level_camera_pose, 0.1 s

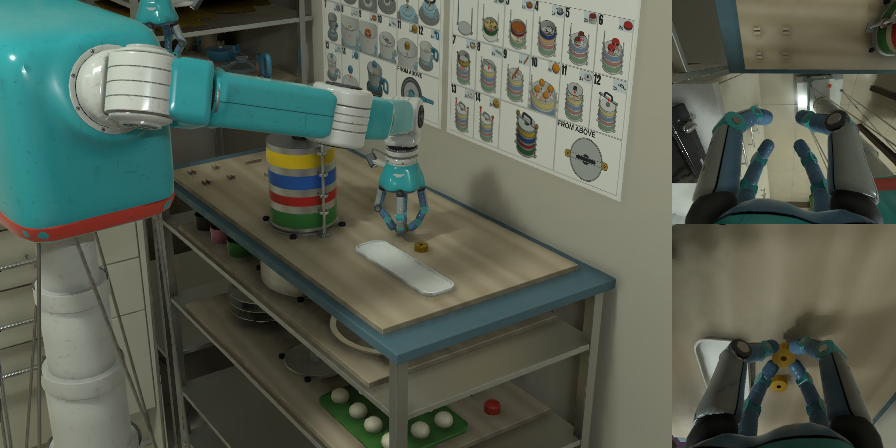R 110 710 1659, 1 100 0, 99 -1 -14, 20, tips 0 -17 123, 17 0 123, 0 17 123, -17 0 122. L -368 450 1935, 0 100 0, 97 0 -23, 38, tips 0 26 123, 26 0 123, 0 -26 123, -25 0 123. Base. Camera 750, -1 39 92, 100 2 0
R527677665501600500599499486020t500500500i500500500m500500500r500500500 L408613734500600500597500477038t500500500i500500500m500500500r500500500 B500500500

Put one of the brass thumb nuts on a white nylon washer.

R527673665501600500599499486005t500508496i488500495m500489495r511500495 Lt500499500i499500500
